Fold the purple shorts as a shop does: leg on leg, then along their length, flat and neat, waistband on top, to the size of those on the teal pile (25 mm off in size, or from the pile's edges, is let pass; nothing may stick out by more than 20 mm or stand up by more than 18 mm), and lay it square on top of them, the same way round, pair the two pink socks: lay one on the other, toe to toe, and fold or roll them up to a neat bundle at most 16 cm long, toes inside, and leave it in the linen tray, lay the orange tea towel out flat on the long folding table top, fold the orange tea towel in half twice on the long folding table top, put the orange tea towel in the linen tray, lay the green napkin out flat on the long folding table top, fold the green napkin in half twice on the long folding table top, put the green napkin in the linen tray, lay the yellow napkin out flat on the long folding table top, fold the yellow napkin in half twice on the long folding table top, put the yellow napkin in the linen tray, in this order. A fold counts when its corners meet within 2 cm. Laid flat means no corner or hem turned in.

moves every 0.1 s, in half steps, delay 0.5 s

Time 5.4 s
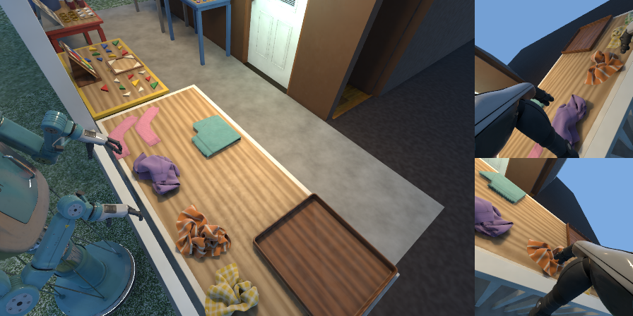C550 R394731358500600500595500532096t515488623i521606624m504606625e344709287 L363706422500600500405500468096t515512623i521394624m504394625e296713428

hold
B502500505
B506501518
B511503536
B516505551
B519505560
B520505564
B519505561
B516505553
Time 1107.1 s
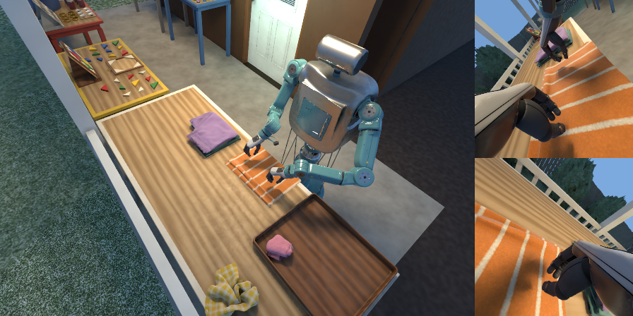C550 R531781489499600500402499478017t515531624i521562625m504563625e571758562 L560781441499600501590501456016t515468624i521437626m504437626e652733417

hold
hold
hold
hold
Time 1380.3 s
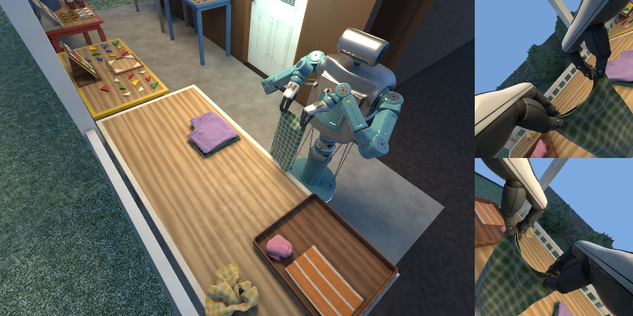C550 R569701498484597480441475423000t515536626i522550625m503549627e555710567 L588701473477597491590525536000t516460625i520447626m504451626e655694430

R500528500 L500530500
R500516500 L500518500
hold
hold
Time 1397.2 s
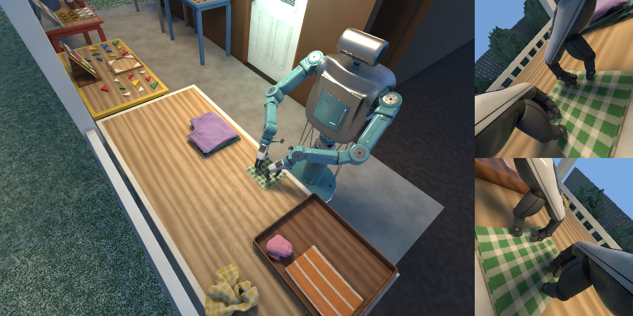C550 R543786475499600499452498412022t515528625i521566625m504565625e566730568 L559786454498600500598502522023t515472625i521435626m504434625e654724444

hold
R500502500
L500502500
R500504500 L500504500
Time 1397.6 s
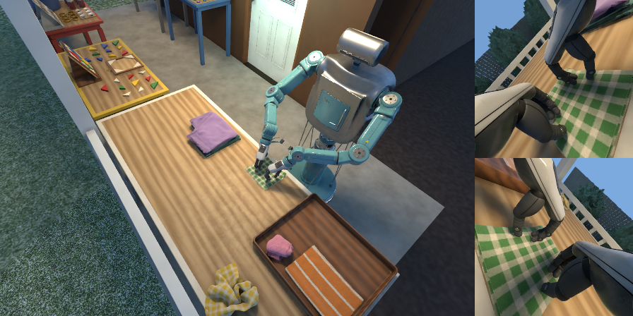C550 R543787475499600499452498412022t515528625i521566625m504565625e566730568 L559787454498600500598502522023t515472625i521435626m504434625e653724444

hold
R500504500 L500502500
L500502500
hold
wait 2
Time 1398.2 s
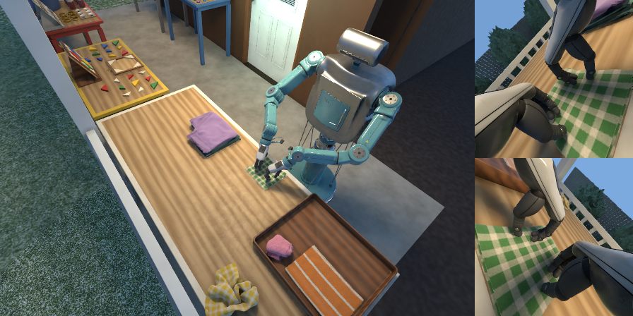C550 R543787475499600499452498412022t515528625i521566625m504565625e566731568 L559787454498600500598502522023t515472625i521435626m504434625e653725444

hold
L500502500
R500502500
L500504500
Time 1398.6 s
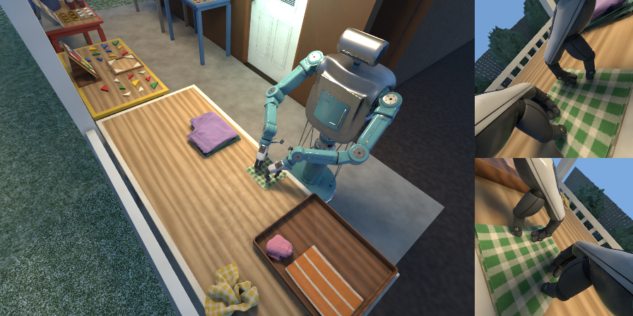C550 R543788475499600499452498412022t515528625i521566625m504565625e566731568 L559787454498600500598502522023t515472625i521435626m504434625e653725444

hold
L500504500
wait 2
R500504500 Lt500499500
hold
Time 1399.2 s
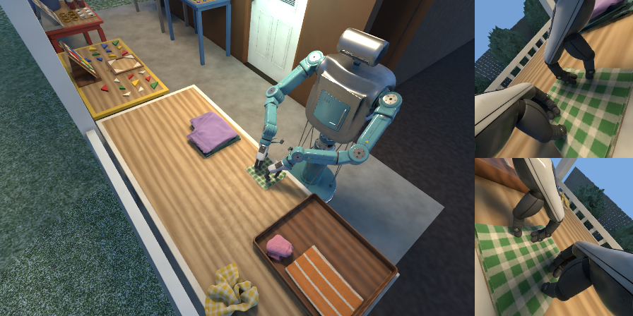C550 R543788475499600499452498412022t515528625i521566625m504565625e566731568 L559788454498600500598502522023t515472625i521435626m504434625e653725444

R503502502t501499500 L503502502i500499500
R506502505 L506502505
R511502508 L511502508
R513502512 L514504511
R515502514 L516502512t501501500
R516502512t500498500 L518502513m500501500
R518502513 L518504513t501502500i500501499
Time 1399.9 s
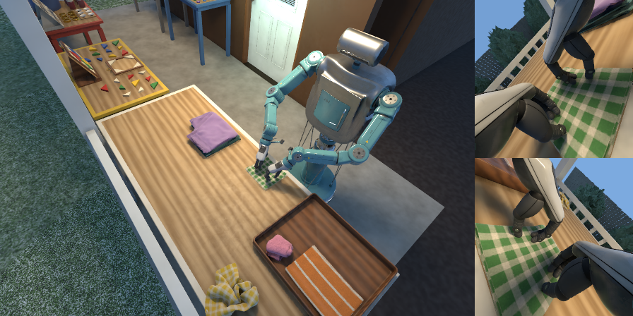C550 R544788475499600499452498412022t515529624i521566625m504565625e566731569 L560788454498600500598502522022t515471624i521434626m504434625e654725444

R518502513 L518504513
R516502512 L518502513
R516502512 L518502513
R516504512 L516502512i500500501m501500500
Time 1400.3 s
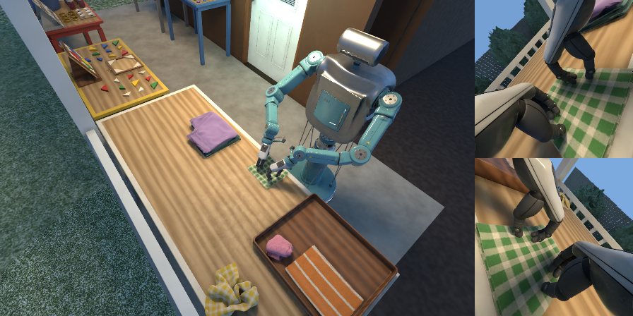C550 R547788478499600499452498412022t515529624i521566625m504565625e566732572 L563788456498600500598502522022t515471624i521434626m504434625e657726443

R516502512 L516504512t500502501
R512502511t500498501 L514502511
R510502507 L511502508
R506502505 L506504505t500502500
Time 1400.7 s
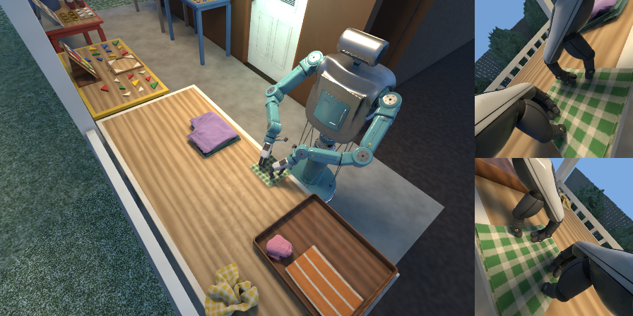C550 R550788480499600499452498412022t515529624i521566625m504565625e566734575 L566788459498600500598502522021t515471624i521435625m504435625e659728442

Lm499500500
Rt501498501 Li500499500
hold
hold
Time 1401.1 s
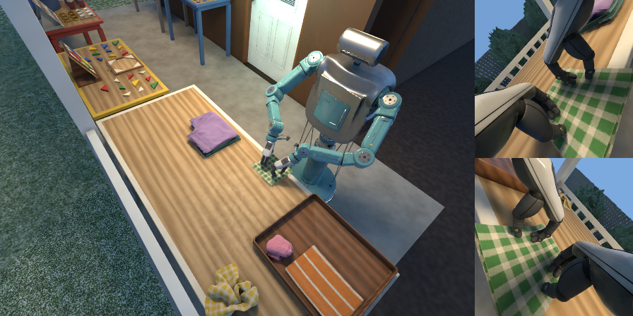C550 R553788482499600499452498412022t515529624i521566625m504565625e567735577 L569788461498600500598502522022t515472625i521435626m505435625e662729442

R500490500t501497500 L502490501
R500476503498500499500 L502476501
R502466501t500499500 L500466500
R502470501497502500500t499501500 L502468501500500503500t500499500
R500480500 L500480500
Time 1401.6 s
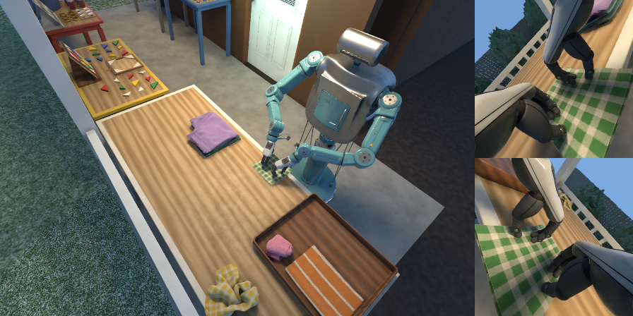C550 R553788483499600499452498412022t515529625i521566625m504565625e567735578 L569788461498600500598502522022t515472624i521435625m504435625e662729442

R500492500
Rt500501500
L500500500
hold
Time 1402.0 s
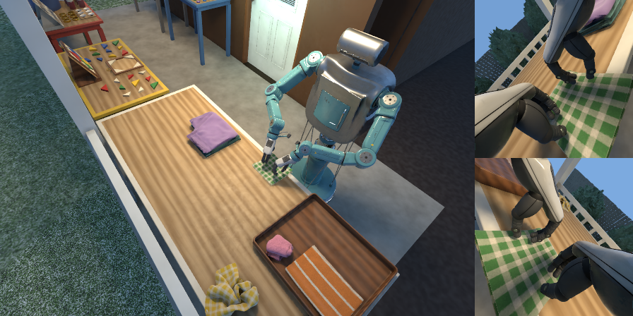C550 R554782483499600498451497413024t516527625i521566625m504565625e565734579 L570782462498600500598502522023t515473624i521434626m504435625e662727440

R505496506498500503500t500495500i500505500m500506500 L508496503498498503500t500505500i500495500m500494500
R515490516491502506500t500489500i500511500m500511500 L520488507497496510500t500511500i500489500m500489500
R526484529483504510500t500489500m500511500 L536484512494496518500t500511500i500490500m500489500
R534480538476506515500i500507500 L548480516492494527500
R536482542471506518500 L550480520490492533500
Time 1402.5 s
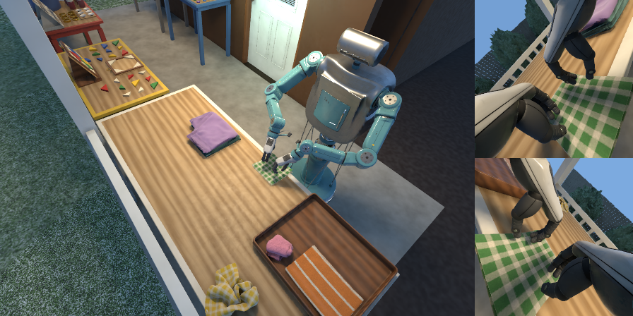C550 R554781483499600497451497413023t515528625i521566625m504565625e565734579 L570782462497600500598503522022t515472624i521434626m504435625e663727440

R536488542470508520500i500501500 L549486522489492534500e570532503
R534496538471508518500 L549496522490494533500
R531504536471506518500e546528562 L548504519490494533500
R530512533470506520500 L547510518489492534500
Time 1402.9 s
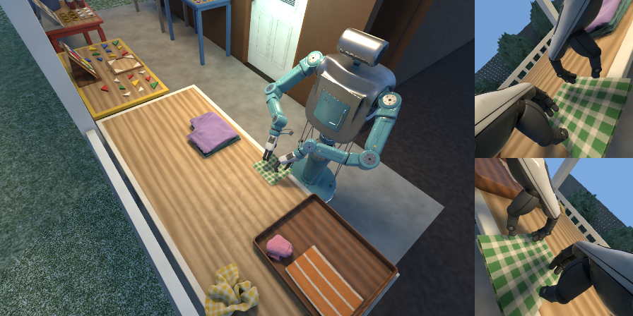C550 R557779487493599489450487415043t515518625i521576625m504576625e567737588 L574779463488599497596513524043t515482624i521424626m504424625e672730438

R533520532472506521500 L546518522489492534500
R530528527472508521500 L541528519488494533500
R520534520472508521500e573530533 L529534514488494533500
R513544512477504518500 L518544509490494527500
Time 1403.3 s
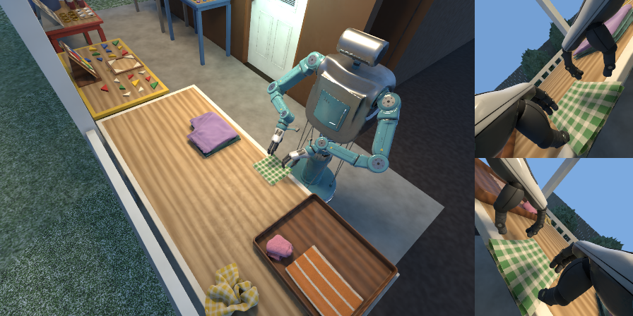C550 R564776494479593469449463423046t515516625i521577625m504577625e576744602 L584776467465593489589537527046t515484624i521423626m504422626e686737440

R506552505482502514500 L506554505493496520500e508524533
R503554500488502509500 L499554502495500514500
R498548496494502505500 L496546499496500509500
R497532498495500504500 L497530498
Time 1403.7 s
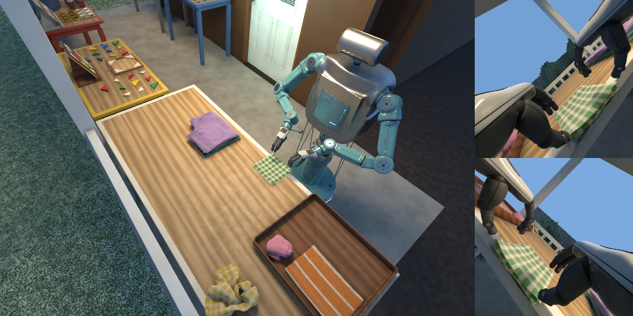C550 R569780500465580452452441435046t515516625i521577625m504577625e590751612 L592779470444580479576559528046t515484624i521423626m504422625e699745448

L498514499499500502500
hold
hold
hold
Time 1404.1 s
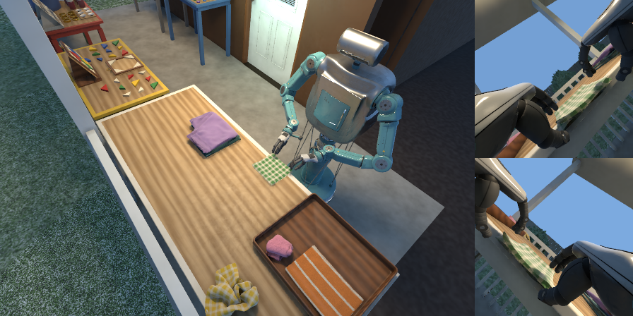C550 R570790500457571444457430444046t515516625i521577625m504577625e598754611 L593789471434571475566570526046t515484624i521423626m504422625e699749454

hold
hold
R497500500
hold
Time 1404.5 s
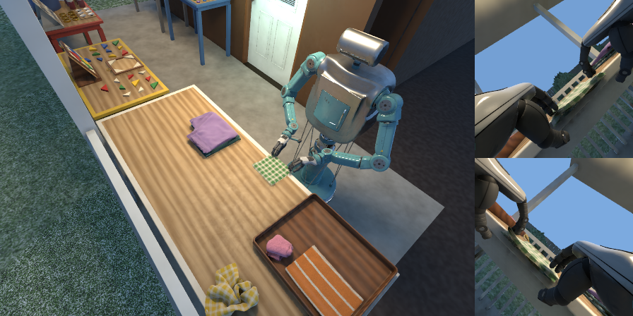C550 R570792500456569443458428445046t515516625i521577625m504577625e598754611 L592792471433570474565572525046t515484624i521423626m504422625e699750455

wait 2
R494494495 L489494494
R487490488 L478490489
R482492481500502500500 L472492487
R478496479 L471498488
R481498476 L470498487
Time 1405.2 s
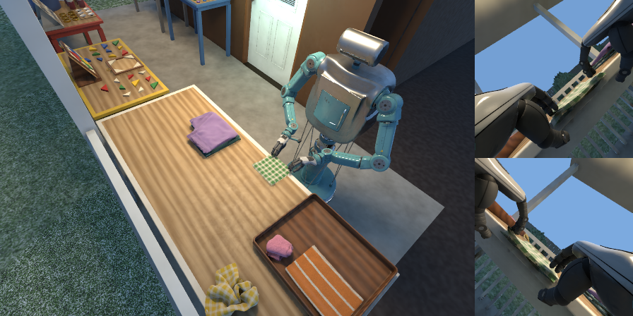C550 R569792500456570443458428445046t515516625i521577625m504577625e598754611 L592792471433570474565572525046t515484624i521423626m504422625e699750455

R482498474 L471498488
R488500483 L480500493
hold
R500500500
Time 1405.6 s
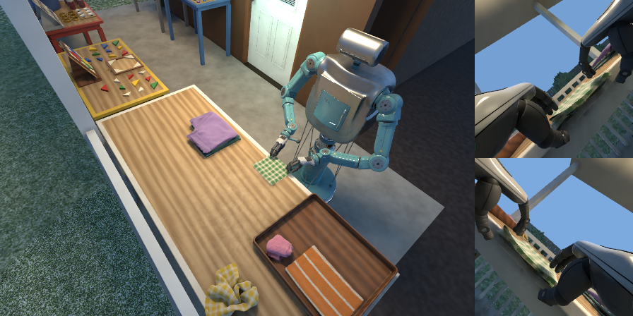C550 R566791497456570443457428445046t515516625i521577625m504577625e597755608 L587791469433570474565572525046t515484624i521423626m504422625e696750455

hold
hold
R502496501t500506500i500495500m500495500 L503498502t500494500i500506500m500505500
R503494502 L505496504
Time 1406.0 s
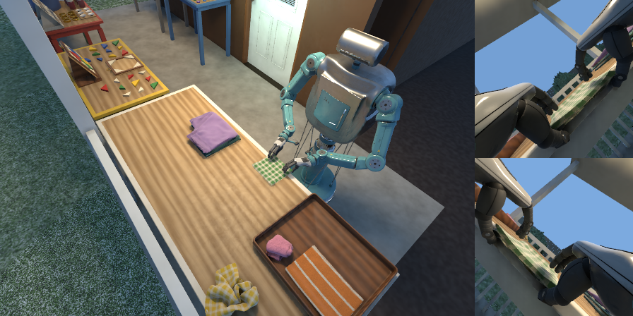C550 R563791493456570443457428445046t515516625i521577625m504577625e596755604 L583791467433570474565572525046t515484624i521423626m504422625e693750455

R503494502t500506500i500495500m500495500 L506496505t500494500i500506500m500505500
R503494502t500501500i500495500m500495500 L508496503t500495500i500505500m500505500
R503494502i500495500m500495500 L508496503502498501500t500496500m500505500
R503494502500498500500t500505499i500498500m500499500 L506496502t500499500m500501500
Rt501511498i500496499m500498499 L503496502t500495499i500505499m500502499
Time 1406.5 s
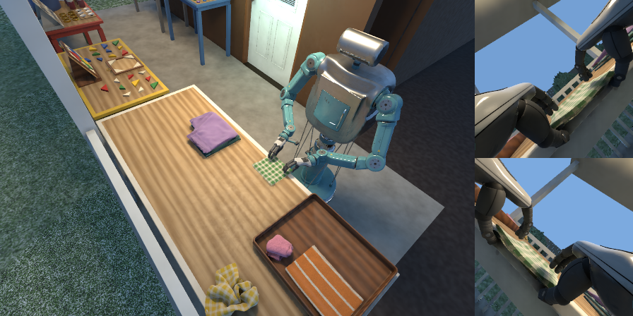C550 R564790494456570443457428445039t515520625i521574625m504574625e596755605 L584790467433570474565572525038t515480624i521428626m504426626e693750455

R502498501t500503500i500499500m500499500 Lt500498500i500501500m500501500
Rt500501500i500498500 Lt500496499i500503499m500502499
Rt500504499i500496499m500498499 Lt500501500i500498500m500501500
Rt499500500i500501500m500499500 Lt500501500
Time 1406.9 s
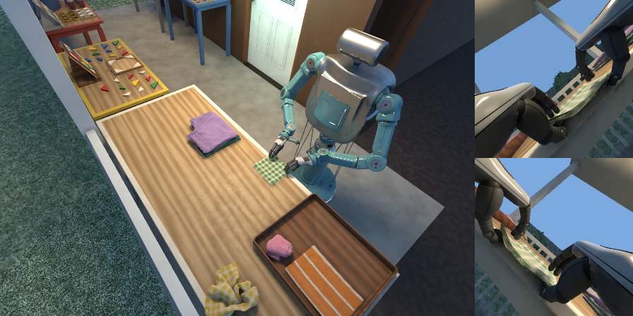C550 R564789494456570443458428445032t515522625i521568625m504569625e596755606 L585789468433570474564572526029t515476624i521432626m504431625e694750455

Ri500502500
Rt499497501i500498501m500498501 L502500501t500498500i500503500m500503500
R502500501m500496500 L504500501500502500500t500496500i500504500m500504500
R505498504t500499500i500496500m500495500 L506498502i500504500m500504500
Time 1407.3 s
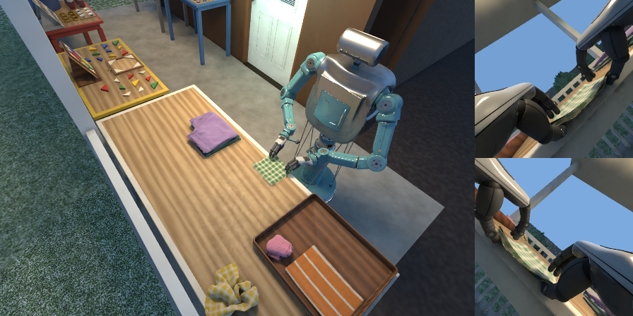C550 R565789494456570443458428445023t516528624i521565625m504567625e596755606 L585789468433570474565572526024t515473624i521434625m504433625e695750455

R506498505i500494500m500495500 L508496503t500497500i500504500m500504500
R504498505500502500500i500494500m500495500 L506496502498502499500t500497500i500504500m500504500
Ri500494500m500495500 Lt500497500i500504500m500505500
R500500500i500494500m500495500 Lt500497500i500504500m500505500
Ri500494500m500495500 L500500500t500497500i500504500m500505500
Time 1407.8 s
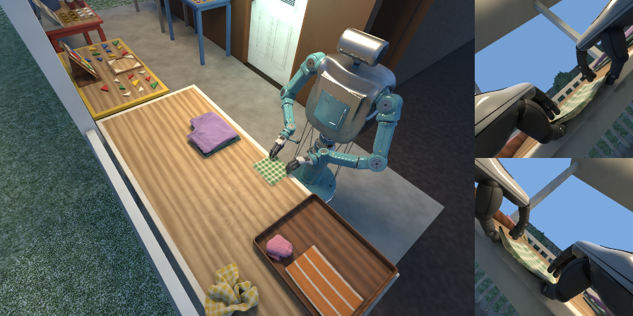C550 R565788495456570443458428445023t515525625i521563626m504563625e596755606 L586789468433570474565572526019t515470624i521437625m504436625e695749455

Ri500494500m500495500 Lt499497500i500505500m500505500
Ri500493499m500495500 Lt499497500i500505500m500505500
Ri500494498m500495500 Lt500496500i500505500m500505500
Rm500494500 Lt500496500i500505500m500505500
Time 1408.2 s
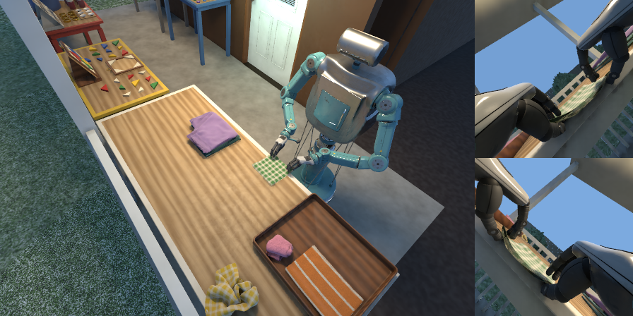C550 R566788495456570443457428445016t515526624i521556626m504557625e597755607 L587788469433570475565572525010t516467624i521442625m504442625e696749454

Rt500504500m500499500 Lt500495500i500506499m500505500
Rt501511498i499496499m500499498 Lt500494499i500506498m500505499
Rt501517496i499492497m500497497 Lt500495499m501502499
Rt501517495i498490496m500496497 Lt501488497i499508497m501504498
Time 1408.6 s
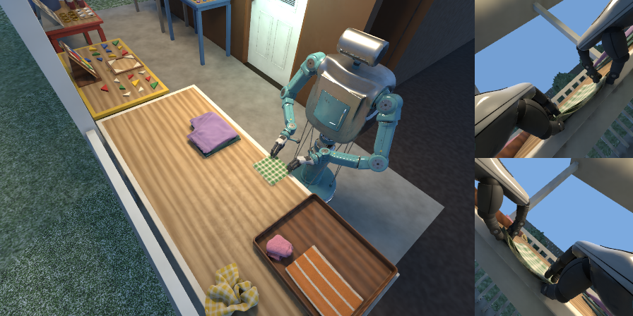C550 R566788495456570443457428445009t515526624i521548625m504551626e597755607 L587788469433570474565572525002t515464624i521447626m504448625e696749454

Rm500495498 Lt501483494i498512495m501506496
Rt502516495m501494498 Lt502480493i498514495m500507496
Ri500491496
hold
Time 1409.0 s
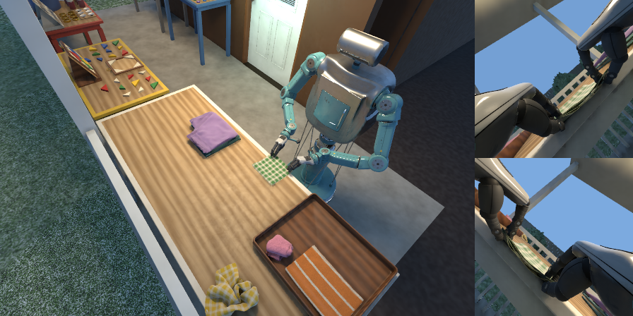C550 R566788495456569443457428445003t515530624i521547624m504549625e597755607 L587788469433570474565572525000t515465625i522449626m504450626e696749454

Rt502517495 Lt501480493m501507497
hold
R500496500501500498500 L500494500
R501482498504498498500 L497478500501498498500e496492489
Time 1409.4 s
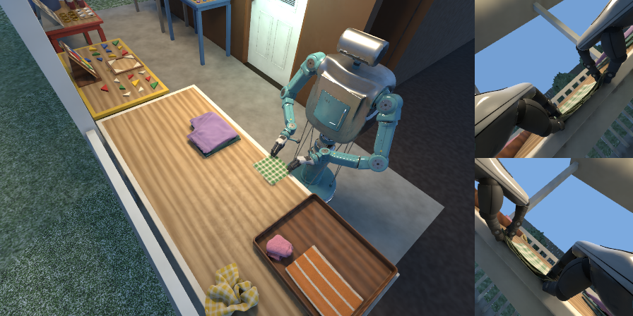C550 R566788495456569443457428445001t514531624i519546624m504547625e597755607 L587788469433570474565572525000t516464625i523449626m503451626e696749454

R498462496505500496500 L491458496504498495500t501479493
R493442492508500493500e466486499 L484440491504498491500
R487430488509500494500 L481432488504500491500
R479426484509500494500 L476430485503500490500m501507496
R474428481509500492500 L473432482503500490500i496514494
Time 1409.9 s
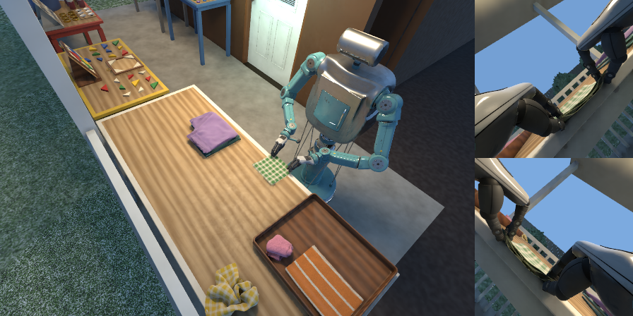C550 R566787495457570444457429444000t514531624i519546624m505548625e596755607 L587786469433570474565571525000t516464625i523450626m503451626e696749453

R471430478509500492500 L472430481504500491500e464470465
R471430476509498494500 L473430480504500491500
R471428476509498494500e443466462 L472430477504500491500m502505498
R474428475508500493500 L474430475504500491500
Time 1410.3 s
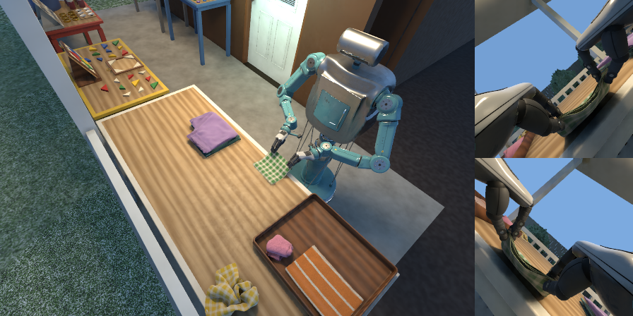C550 R563774493459575448454434440000t514532624i519546624m505548625e588751606 L583773466438575476570566528000t516464626i523450626m503451626e693745448

R476432475506500495500 L475430474503500492500
R477434470506500495500 L477432470503500492500
R478436466506500495500 L479436464503500492500
R483440457505500496500e470466440 L482440454502500494500e481450468
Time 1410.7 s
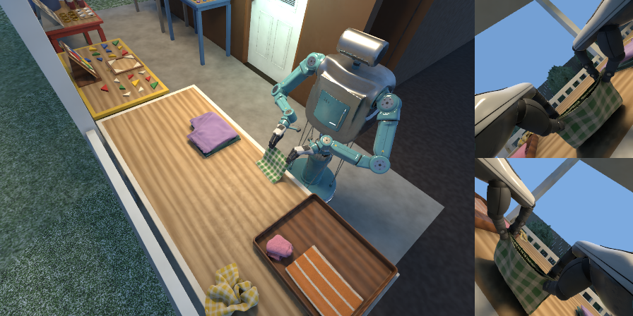C550 R557759488464580453452441436000t514532624i519546624m505548625e577746599 L577759462444580478574560529000t515464625i517449625m504454625e685738441

R491444446504500498500 L489446442502500494500
R501448436504500498500 L498450433501500496500
R506458432502500497500 L505460431501500496500
R509470432502500497500 L511468433502500497500
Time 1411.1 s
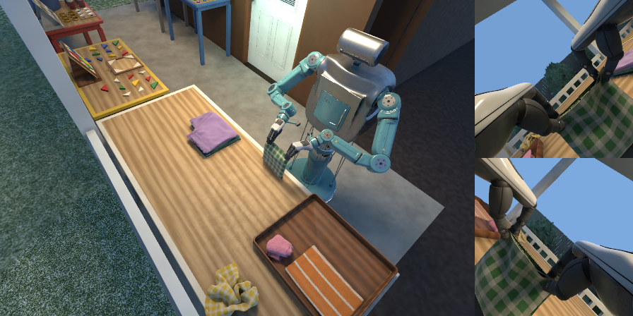C550 R553745482467584457449446433000t514532624i519546624m505548625e569740589 L573745456448583480578555531000t516464626i517449625m505454625e679730436

R513480430 L516476432502500497500
R518486433503500500500 L519484434
R517492448e511482448 L519490449
R512496467 L512496467
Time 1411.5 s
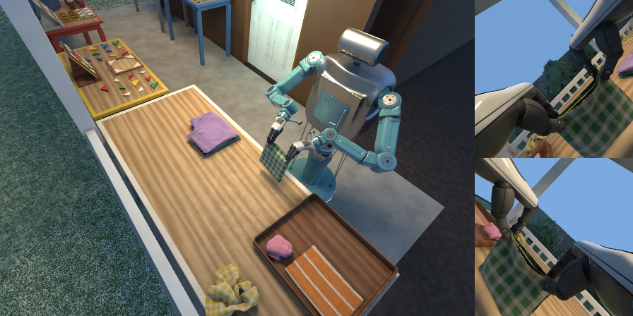C550 R552735470469586459448449432000t514532624i519546624m505548625e567734573 L572735443452586481580552531000t516464625i517449625m505454625e680720429

R505500486498500499500 L506498485
hold
R500500500
hold
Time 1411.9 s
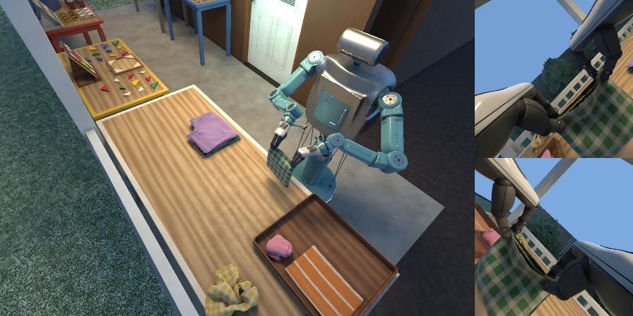C550 R555732456470587461448451431000t514532624i519546624m505548625e569729559 L575731430453586482580550532000t516464625i517449625m505454625e686715425

hold
L499500502501500498500 B501501500
B501505500
B501513500
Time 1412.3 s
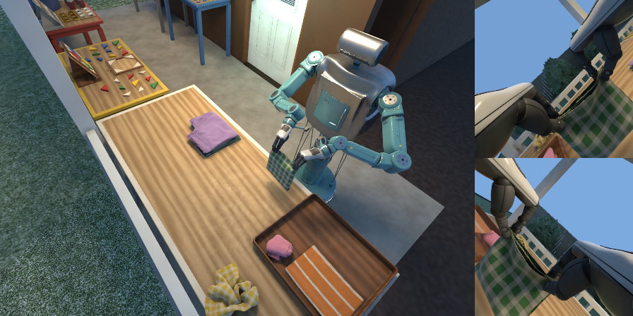C550 R556732455470587461447451431000t514532624i519546624m505548625e570729558 L576731428453586482580550532000t516464625i517449625m505454625e688714425

B502522500
B503530500
B504537500
B505544500
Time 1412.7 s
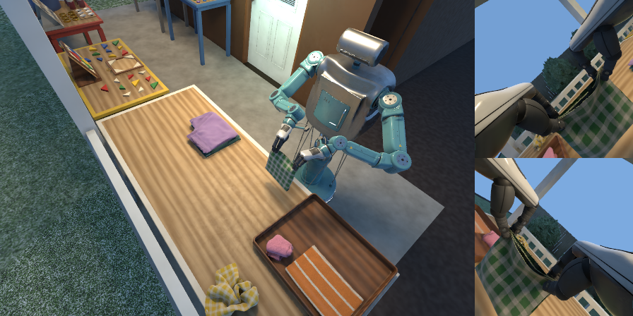C550 R556731454470587461447451431000t514532624i519546624m505548625e570729557 L576731428454587482581550532000t516464625i517449625m505454625e688714424

B505550500
B505555500
B506560500
L501500498 B507564500
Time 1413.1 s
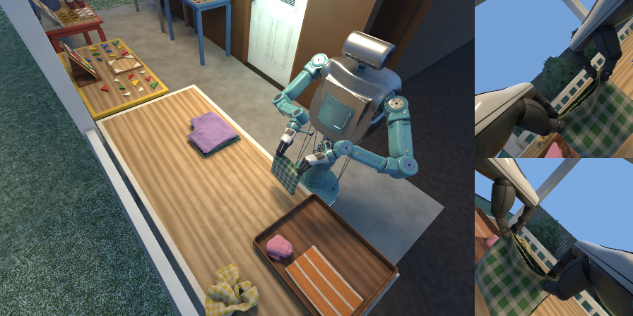C550 R562732443470587461447451431000t514532624i519546624m505548625e577729546 L582731418454587482581550532000t516464625i517449625m505454625e694714414

B507567500
B507569500
B507570500
B507570500
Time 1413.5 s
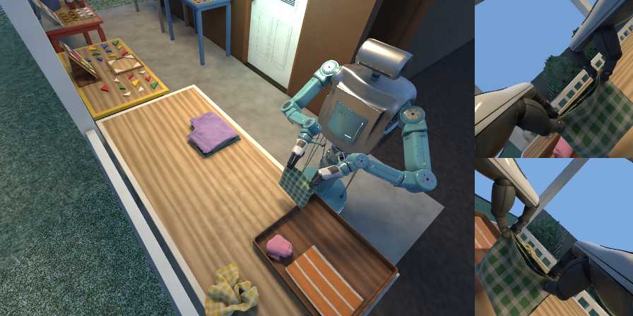C550 R575731423470587461447451431000t514532624i519546624m505548625e589729526 L595731397454587482581550532000t516464625i517449625m505454625e706714393

B507569500
B507567500
B506564500
B506560500
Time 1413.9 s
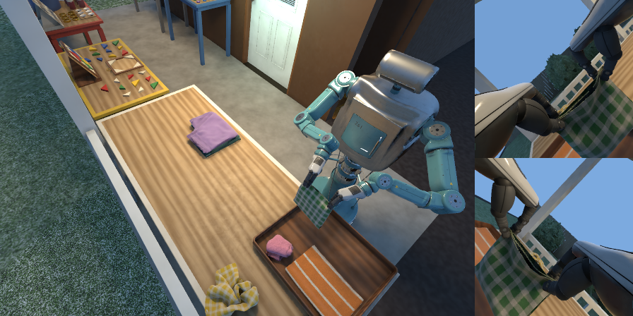C550 R590731397470587461447451431000t514532624i519546624m505548625e604729500 L610731371454587482581550532000t516464625i517449625m505454625e722714367

B505555500
B505549500
B505543500
B504536500
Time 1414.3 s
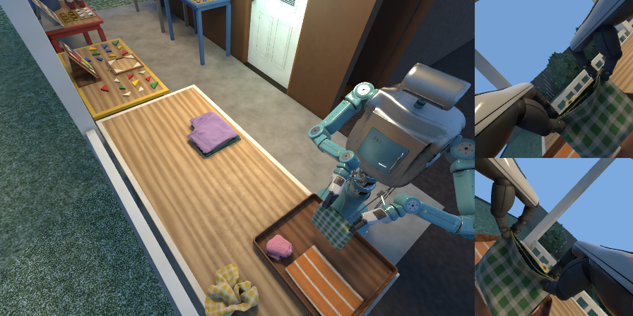C550 R606732371470587461447451431000t514532624i519546624m505548625e620729474 L626731345454587482581550532000t516464625i517449625m505454625e737714342

B503529500
B502522500
B501514500
hold
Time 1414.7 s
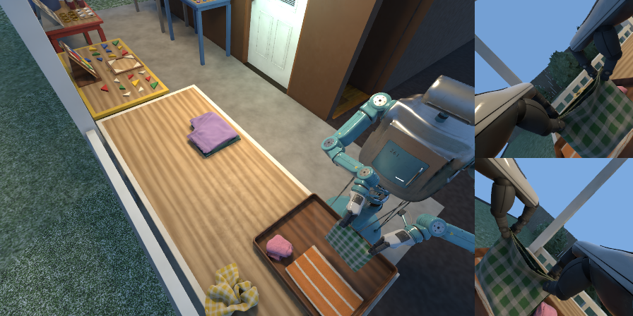C550 R617731352470587461447451431000t514532624i519546624m505548625e631729455 L637731326453587482581550532000t516464625i517449625m505454625e749714323

hold
hold
B500501500
hold
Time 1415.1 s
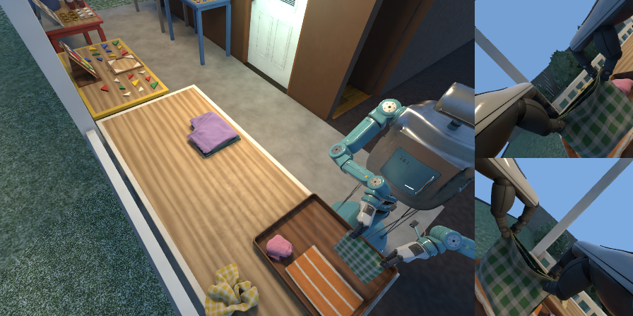C550 R622732343470587461447451431000t514532624i519546624m505548625e636729447 L642731317453587483581550532000t516464625i517449625m505454625e754714314

hold
hold
hold
hold
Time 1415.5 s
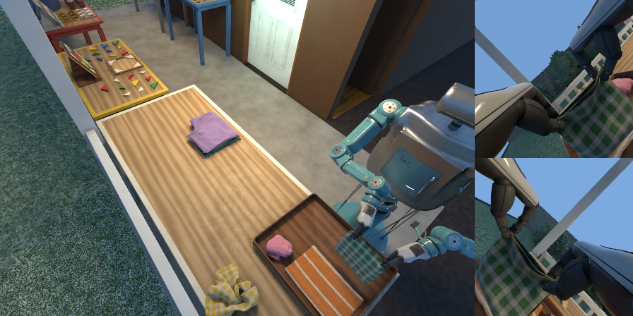C550 R622732344470587461447451431000t514532624i519546624m505548625e636729447 L642731318454587482581550532000t516464625i517449625m505454625e754714314

hold
hold
hold
R495508496 L496508495
